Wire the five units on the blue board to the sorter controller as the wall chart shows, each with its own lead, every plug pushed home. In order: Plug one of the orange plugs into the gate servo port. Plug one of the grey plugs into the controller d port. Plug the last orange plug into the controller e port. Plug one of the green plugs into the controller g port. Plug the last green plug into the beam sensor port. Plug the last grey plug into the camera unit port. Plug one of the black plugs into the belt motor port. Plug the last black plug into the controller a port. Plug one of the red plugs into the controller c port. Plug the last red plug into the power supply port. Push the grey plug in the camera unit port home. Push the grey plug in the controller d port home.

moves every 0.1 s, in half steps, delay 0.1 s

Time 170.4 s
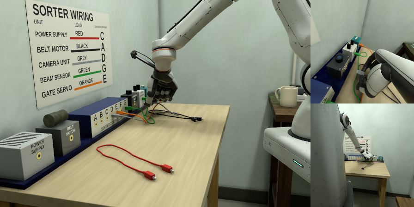C512 R488566558466593512535501594002t525550654i525583656m509564589r485561579l469559572e581450484

R470496510t501507497
R475498509499498504500t501508497
R481498505t501507498i501493497m500500499
R488498503t501507497
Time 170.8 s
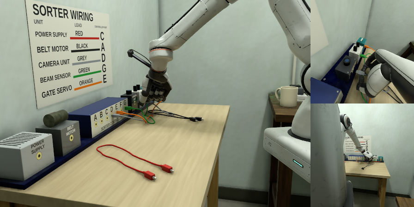C512 R481566560461592509532504595002t525550654i526583656m509564589r485561579l469559572e579452486

R490496503t501506498
R494498502
Rm500500501
hold
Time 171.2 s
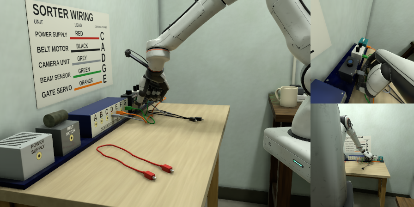C512 R479566561461592509532504595002t525550654i526583656m509564588r485561579l469559572e577453486

Rt501508497i501492496
Rt501509496i501490495
Rt501512495i502488494
Rt502513494i503487493
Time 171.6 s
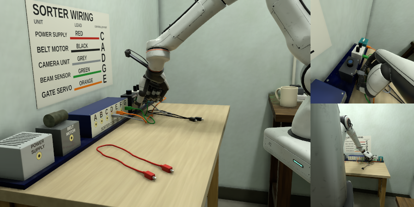C512 R479566561461591509532504595002t525550654i525583656m509564589r485561579l469559572e577453486

Rt502512495
Rt502510496i502490495
R498498499t501511495i501488494
R496498499t502513494i502487493
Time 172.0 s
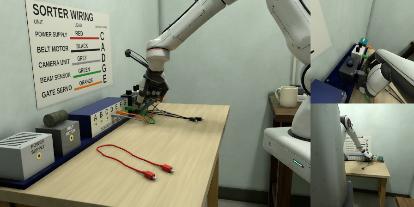C512 R479566561461591509532504595001t525551654i526583656m509564589r485561579l469559572e577453486

R496500501t502514494i503486493
hold
hold
hold
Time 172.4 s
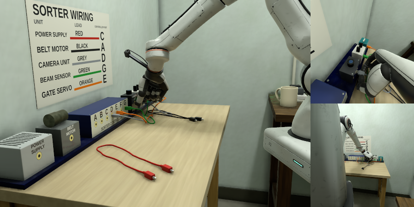C512 R478566561461591509532504595001t524551654i526583656m509564589r485561579l469559572e577453486

R496496499500502500500t503517492i502482490
R492496500500506500500t504518491i503481489
R490498501500508500500t504519491
R487498499500506500500
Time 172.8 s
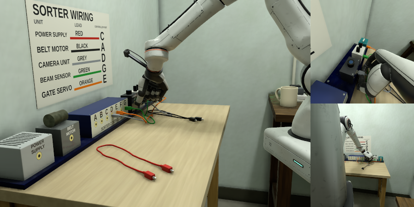C512 R478566561461591510534504594001t524551653i526583656m509564589r485561579l469559572e576453486

R485498500500504500500
R485498500500504500500
R485498500500504500500
R485496500501502498500
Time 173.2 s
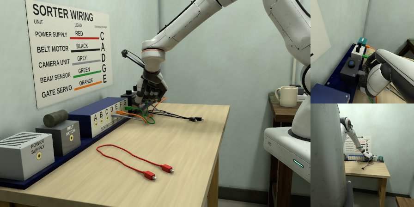C512 R477567562461591512539504592000t523552653i526583656m509564589r485561579l469559572e574454487

R486496502501502498500
R486498502500502500500
R488500501500504500500
R490496501
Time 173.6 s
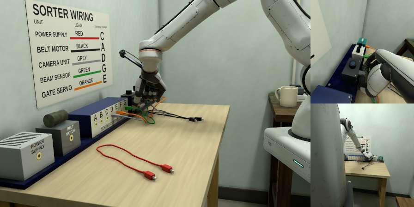C512 R476567562462591513541504591000t522552653i526583656m509564589r485561579l469559572e573455487

R494496502500492500500
R498496501500484500500
R500496500
Rt503518492i503481490
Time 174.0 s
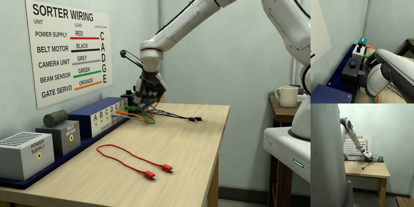C512 R476567562461591512538504593000t523552653i526583656m509564589r485561579l469559572e574455487

hold
R496496501500498500500
hold
hold
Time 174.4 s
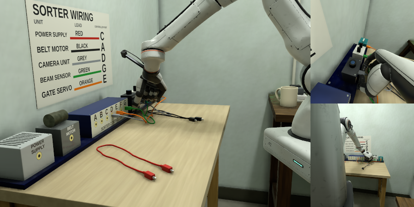C512 R476567562461591512537504593000t524552653i528583656m509564589r485561579l469559572e574454487

R498496501t502514494i500485493
R500496500t501505498i500495498
R502496499t500499500i501500500l500500501
Rt500499500i501501500l500500501
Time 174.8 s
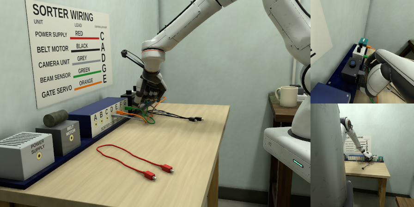C512 R476566562461591512536504593001t523551654i527584657m509564589r485561579l469559572e574454487

Rt500499499i501501499l501500500
R501496498t500498499i500502499l501500500
R506484498t500497500i500503500
R512468497499498498500i500503500
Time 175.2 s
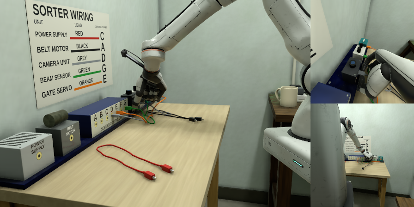C512 R476566561461591511536504593005t523548653i528586656m509564589r485561579l468559572e575454486

R525466493499488498500i500502500m500499503r500499502l500499502
R536468488500474500500t501498501i498501500m500499508r500498506l501497504
R542476487499458498500m500499508r501495507l502497508
R540480487500448494500i498500500m500500509r500498508l501499505
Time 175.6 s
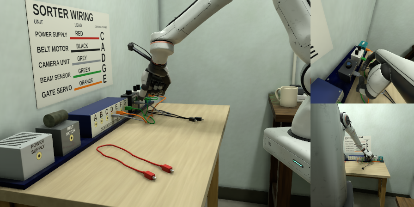C512 R482559559461592506522503597009t524546654i527589656m509563595r485559583l469557575e583449484

R534484487500448492500t501499500m500499508l501500502
R530486488499450490500i499500500m500499506r500501505l500500502
R526488489501454489500r500500503
R524490489503458489500m500500502r500500503l501500502
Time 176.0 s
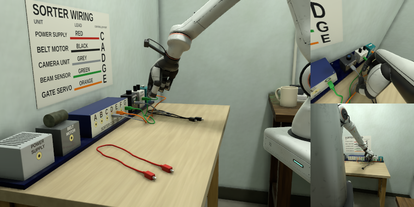C512 R490557556469595492484503599009t525545654i525589656m509561604r486558591l469556580e595445482

R522492490504460491500r500500503l501500502
R520494489504462491500l501500502
R520494489506464490500l500500502
R520494489506464492500l500499502
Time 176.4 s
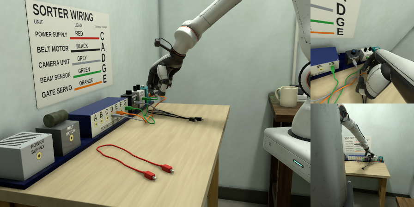C512 R495556553480597487455502589009t525544654i525589656m509561605r486557594l470556583e600443481

R520496489504464493500
R520498489504466493500
R520498489505466495500
R520498489503464495500l501500500
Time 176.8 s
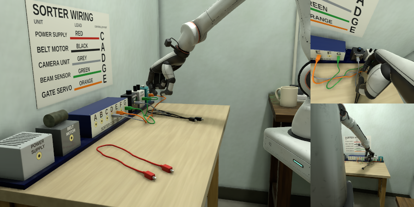C512 R500555551489599488433502574009t525544654i525589656m509561606r486557594l469555584e603443481

R522498488501464498500
R522498488501464498500
R524500488502462499500
R523500486500458500500
